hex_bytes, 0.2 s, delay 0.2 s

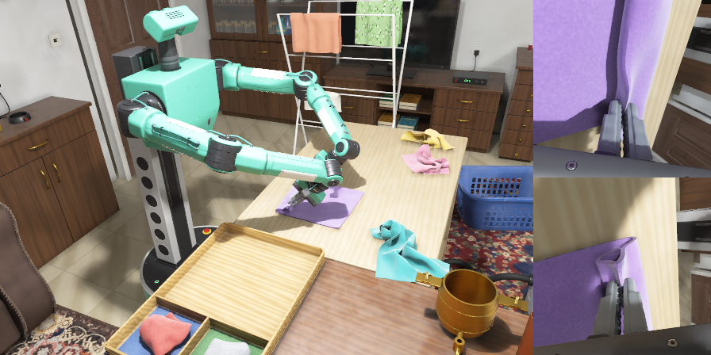R 37 856 1272, -62 72 30, -65 -69 31, 4. L 118 855 1436, -62 72 30, -65 -69 31, 4. Base. Camera 1668, -3 51 86, 100 7 0

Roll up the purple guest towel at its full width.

80B80B7E48058127EACC780E8047E18027EC7EECD1800800800
